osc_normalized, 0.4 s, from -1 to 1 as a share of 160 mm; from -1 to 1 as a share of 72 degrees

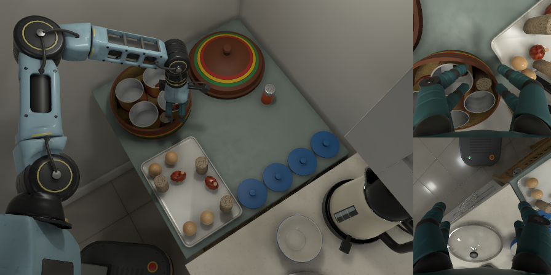R 348 17 1098, 0 0 -100, 0 100 0, 112, tips 19 -66 131, 19 66 131, -19 66 131, -19 -66 131. L 259 558 967, -3 -16 -99, -2 -99 16, 47, tips 18 32 131, 19 -32 131, -19 -31 131, -19 32 131. Base. Camera 382 92 1898, -3 38 -93, 100 8 0

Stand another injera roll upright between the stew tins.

[0.000, -0.002, 0.000, 0.000, 0.000, 0.000, -1.00, 0.000, 0.000, 0.000, 0.000, 0.000, 0.000, 0.000, 0.000, 0.000, 0.000, 0.000, 0.000, 0.263, -0.592, 0.064, 0.082, 0.135, 0.044, 0.14, 0.000, 0.000, 0.000, 0.000, 0.000, 0.000, 0.000, 0.000, 0.000, 0.000, 0.000, 0.000, 0.000, 0.000, 0.000]
